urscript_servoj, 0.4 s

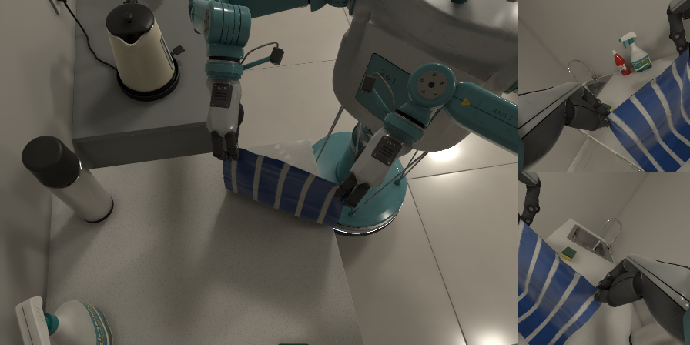R joints 82 48 -42 109 69 -77 30, 569 -187 1114, 19 23 -96, 89 37 26, 0, tips 14 41 125, 21 48 125, 3 47 125. L joints 125 22 -92 115 61 -88 103, 514 23 1114, 27 -11 -96, -96 -11 -26, 0, tips 12 -47 124, 22 -50 125, 3 -50 126. Torso joints 255. Camera 829 36 1749, -37 -23 -90, -58 82 3
servoj([1.4273, 0.8334, -0.7272, 1.8959, 1.1966, -1.3488, 0.5196]) # right
rq_move(255) # right
set_thumb([0.014, 0.041, 0.125]) # right
set_index([0.021, 0.048, 0.125]) # right
set_middle([0.003, 0.047, 0.125]) # right
servoj([2.1809, 0.3846, -1.6118, 2.0134, 1.0726, -1.5423, 1.7992]) # left
rq_move(255) # left
set_thumb([0.012, -0.047, 0.124]) # left
set_index([0.022, -0.050, 0.125]) # left
set_middle([0.003, -0.050, 0.126]) # left
set_torso([0.255])

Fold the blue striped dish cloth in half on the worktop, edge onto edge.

servoj([1.5134, 0.9239, -0.6407, 2.0390, 1.3197, -1.4992, 0.6409]) # right
set_thumb([0.021, 0.081, 0.101]) # right
set_index([0.017, 0.021, 0.109]) # right
set_middle([0.006, 0.033, 0.117]) # right
servoj([2.2733, 0.3440, -1.4894, 2.0520, 1.2179, -1.6429, 1.8124]) # left
set_thumb([0.021, -0.083, 0.101]) # left
set_index([0.018, -0.022, 0.109]) # left
set_middle([0.005, -0.037, 0.117]) # left
